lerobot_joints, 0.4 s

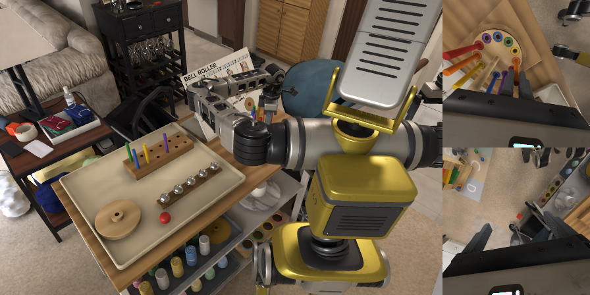R joints 48 85 -22 126 -77 113 -139, 298 -358 294, 0 0 -100, 0 100 0, 110. L joints 81 33 -85 95 -97 91 -33, 460 124 148, 0 0 -100, -100 8 0, 11. Torso joints 391. Base. Camera -483 281 858, 74 2 -67, 3 -100 0
{"right_j1.pos": 48.0, "right_j2.pos": 84.9, "right_j3.pos": -21.9, "right_j4.pos": 125.8, "right_j5.pos": -76.8, "right_j6.pos": 113.1, "right_j7.pos": -138.5, "right_grip.pos": 100, "left_j1.pos": 81.1, "left_j2.pos": 33.2, "left_j3.pos": -85.1, "left_j4.pos": 95.4, "left_j5.pos": -97.2, "left_j6.pos": 90.7, "left_j7.pos": -32.9, "left_grip.pos": 10, "t1.pos": 390.6, "forward.pos": 0.0, "left.pos": 0.0, "turn_left.pos": 0.0}

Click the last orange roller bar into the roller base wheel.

{"right_j1.pos": 48.1, "right_j2.pos": 84.8, "right_j3.pos": -21.9, "right_j4.pos": 125.7, "right_j5.pos": -76.9, "right_j6.pos": 113.2, "right_j7.pos": -138.5, "right_grip.pos": 100, "left_j1.pos": 80.7, "left_j2.pos": 33.0, "left_j3.pos": -85.4, "left_j4.pos": 95.2, "left_j5.pos": -97.6, "left_j6.pos": 90.2, "left_j7.pos": -32.9, "left_grip.pos": 0, "t1.pos": 390.5, "forward.pos": -0.1, "left.pos": 0.0, "turn_left.pos": 0.0}
